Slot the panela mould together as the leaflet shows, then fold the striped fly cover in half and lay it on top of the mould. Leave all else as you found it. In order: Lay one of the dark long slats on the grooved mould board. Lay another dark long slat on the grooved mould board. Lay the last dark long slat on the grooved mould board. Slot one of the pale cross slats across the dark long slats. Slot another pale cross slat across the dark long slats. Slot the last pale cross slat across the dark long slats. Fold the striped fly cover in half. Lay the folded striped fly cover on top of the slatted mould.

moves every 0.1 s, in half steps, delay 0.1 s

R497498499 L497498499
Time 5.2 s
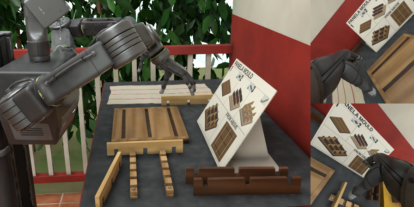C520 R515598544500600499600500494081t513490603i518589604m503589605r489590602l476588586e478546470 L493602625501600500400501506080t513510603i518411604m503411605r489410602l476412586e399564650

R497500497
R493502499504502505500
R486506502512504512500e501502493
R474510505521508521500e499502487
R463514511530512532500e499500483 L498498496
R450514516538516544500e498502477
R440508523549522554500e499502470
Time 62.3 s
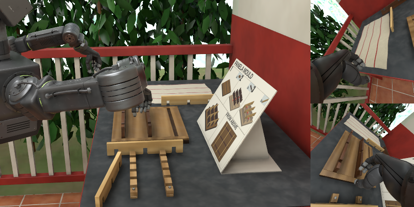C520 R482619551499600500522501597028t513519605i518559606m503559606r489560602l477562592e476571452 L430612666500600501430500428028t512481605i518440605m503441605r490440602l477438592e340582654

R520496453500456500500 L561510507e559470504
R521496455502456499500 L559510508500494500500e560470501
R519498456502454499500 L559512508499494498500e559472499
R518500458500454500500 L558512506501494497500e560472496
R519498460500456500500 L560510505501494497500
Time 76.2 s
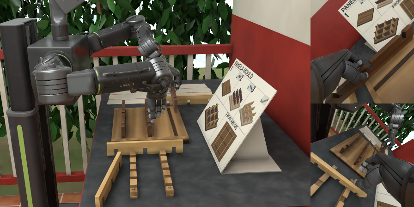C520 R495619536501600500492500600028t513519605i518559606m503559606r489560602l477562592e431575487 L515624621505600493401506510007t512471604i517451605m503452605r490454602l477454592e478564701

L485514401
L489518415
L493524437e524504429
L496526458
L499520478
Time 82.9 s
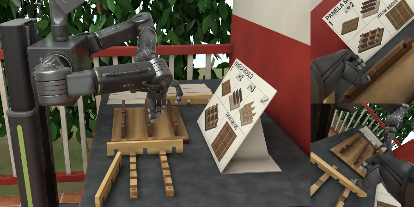C520 R495619536501600500492500600028t513519605i518559606m503559606r489560602l477562592e431575487 L514628605505599490401506508028t513481604i518440606m503441606r490440602l477439592e484562684

L513482556510532502500
L515480566512538501500
L517482569512542501500e464490574
L518484571512544501500
L518486571510544502500
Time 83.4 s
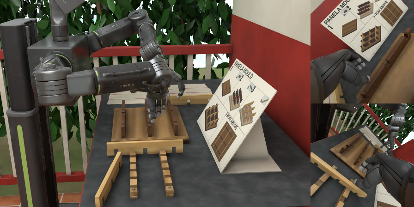C520 R495619536501600500492500600028t513519605i518559606m503559606r489560602l477562592e431575487 L517625618502600497407503536028t513481604i518440606m503441606r490440602l477439592e478560698

L518490571508544503500
L518492571505544502500
L519496570503544501500
L521496570501544502500
L525498568501544502500
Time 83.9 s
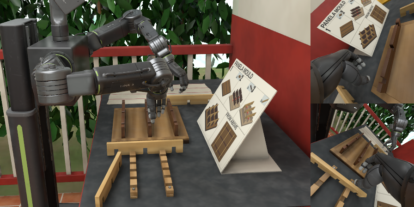C520 R495619536501600500492500600028t513519605i518559606m503559606r489560602l477562592e431575487 L521624630500600499419500559028t513481604i518440606m503441606r490440602l477439592e470563711

L528500566500544500500
L530502565500546500500
L530504565499546498500e486532526
L532502564499546498500
L534502564499546498500
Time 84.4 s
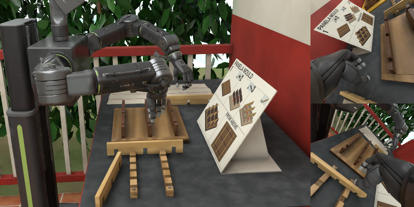C520 R495619536501600500492500600028t513519605i518559606m503559606r489560602l477562592e431575487 L527624644499600499443500582028t513481604i518440606m503441606r490440602l477439592e466569718

L535504561499546498500
L536504558499546498500
L535506557499544498500
L534506555499544498500
L535510552499544498500
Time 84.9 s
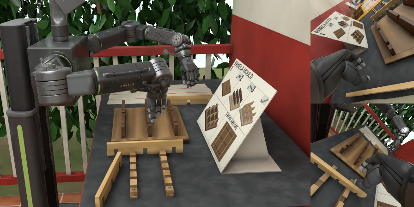C520 R495619536501600500492500600028t513519605i518559606m503559606r489560602l477562592e431575487 L534625654500600499467501595028t513481604i518440606m503441606r490440602l477439592e468577718

L533514547499544498500
L531526538500542500500
L528538531500536500500
L522544523502530499500e532522463
L517542517502522499500
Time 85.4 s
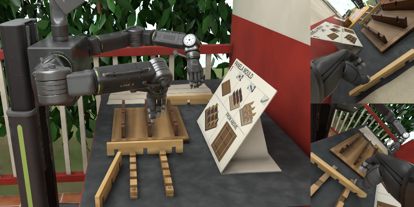C520 R495619536501600500492500600028t513519605i518559606m503559606r489560602l477562592e431575487 L541632662499600499495501600028t513481604i518440606m503441606r490440602l477439592e474582713

L510528511502514499500
hold
hold
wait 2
L500510500
L499520498
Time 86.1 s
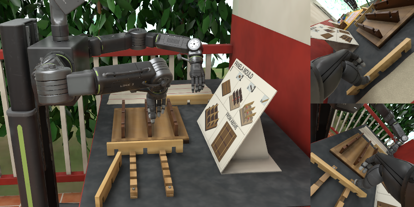C520 R495619536501600500492500600028t513519605i518559606m503559606r489560602l477562592e431575487 L542634663499600499500501600028t513481604i518440606m503441606r490440602l477439592e476584710

L500530500
L498536501
L498538501
L500536500
L500530500499500498500
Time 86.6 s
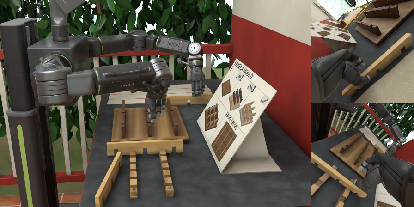C520 R495619536501600500492500600028t513519605i518559606m503559606r489560602l477562592e431575487 L542641663499600499500501600028t513481604i518440606m503441606r490440602l477439592e476587709

L500522500
L498514501
hold
hold
hold
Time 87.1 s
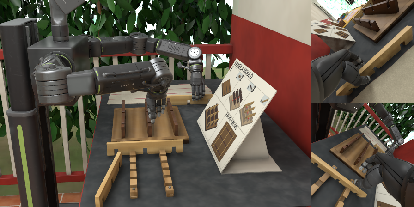C520 R495619536501600500492500600028t513519605i518559606m503559606r489560602l477562592e431575487 L543645663500600499500501600028t513481604i518440606m503441606r490440602l477439592e476589709

hold
Lt500495501i500506500m500506500r500504500l500505500
hold
Lt500495500i500506500m500506500r500504500l500505500
Lt500494500i500506500m500506500r500504500l500506500
Lt500494500i500506500m500506500r500504500l500506500
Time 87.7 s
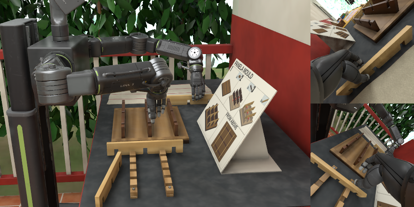C520 R495619536501600500492500600028t513519605i518559606m503559606r489560602l477562592e431575487 L543645663500600499500501600015t513475605i518448606m503448606r490445602l477445592e476589709

Lt500495500r500504500l500505500
Lt500497499i500503499m500502499r500507500l500506500
Lt501491497i499505498m501502499r500509500l500506500
Lt501485494i499508497m501504498
Lt501484494i499509497
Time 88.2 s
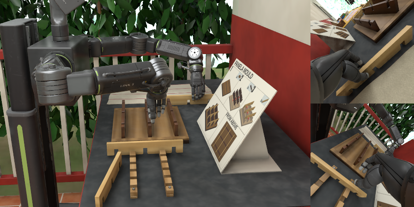C520 R495619536501600500492500600028t513519605i518559606m503559606r489560602l477562592e431575487 L543645663500600499500501600007t513471604i517451606m504452605r489454603l477454592e476589709

Lt501483494m500504498
Li500510496
Lt501484494m500504498
Lr501503499
hold
